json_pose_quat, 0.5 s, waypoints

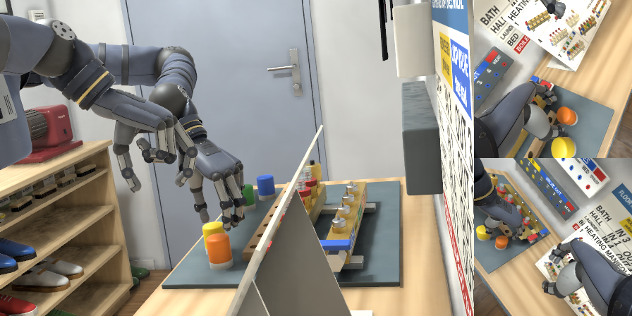R 458 -216 214, 0 0 -100, 98 20 1, 46, tips 15 16 124, 24 77 125, 6 77 125, -10 40 66, -21 39 59. L 499 -46 94, 0 0 -100, -77 64 0, 51, tips 15 -14 124, 24 -79 126, 7 -79 125, -10 -40 66, -21 -40 59. Base. Camera 688 -990 399, -15 97 -21, 98 12 -14
{"right": {"position": [0.458, -0.216, 0.214], "rotation": [0.001, 0.632, 0.775, 0.002], "gripper": 0.046, "thumb": [0.015, 0.016, 0.124], "index": [0.024, 0.077, 0.125], "middle": [0.006, 0.077, 0.125], "ring": [-0.010, 0.040, 0.066], "little": [-0.021, 0.039, 0.059]}, "left": {"position": [0.499, -0.046, 0.094], "rotation": [0.001, -0.424, 0.906, -0.002], "gripper": 0.051, "thumb": [0.015, -0.014, 0.124], "index": [0.024, -0.079, 0.126], "middle": [0.007, -0.079, 0.125], "ring": [-0.010, -0.040, 0.066], "little": [-0.021, -0.040, 0.059]}, "base": [0.000, 0.000, 0.000]}

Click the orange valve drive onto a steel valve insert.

{"right": {"position": [0.458, -0.217, 0.214], "gripper": 0.045, "thumb": [0.014, 0.016, 0.124], "index": [0.024, 0.076, 0.125], "middle": [0.006, 0.076, 0.125]}, "left": {"position": [0.496, -0.048, 0.053], "rotation": [0.000, -0.424, 0.906, -0.001], "thumb": [0.015, -0.013, 0.124], "index": [0.024, -0.080, 0.126], "middle": [0.006, -0.079, 0.125], "little": [-0.021, -0.039, 0.059]}}
